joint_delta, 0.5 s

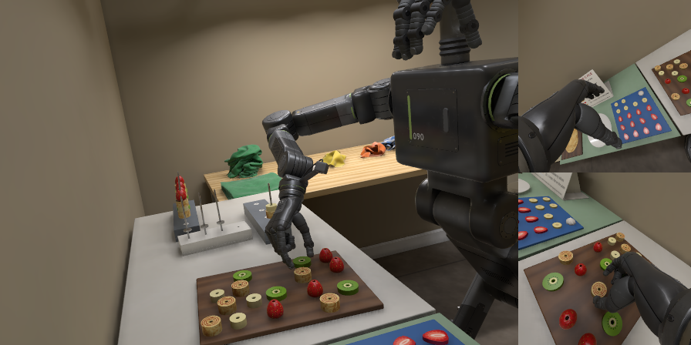R joints 78 42 -97 115 -132 45 -104, 430 -31 66, -13 35 -93, 94 34 0, 31, tips 15 15 124, 15 78 126, 7 43 74, -10 40 66, -21 39 60. L joints 118 62 -56 104 91 -115 40, 362 328 484, 0 0 -100, -100 1 0, 96, tips 15 12 123, 21 -106 124, 4 -106 125, -13 -107 122, -28 -104 102. Torso joints 336. Base. Camera 785 761 480, -33 -91 -23, -92 37 -13

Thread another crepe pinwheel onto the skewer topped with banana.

R455493492474450474507497t500503500i500497500m500501500r500500500l501500499 B500500500
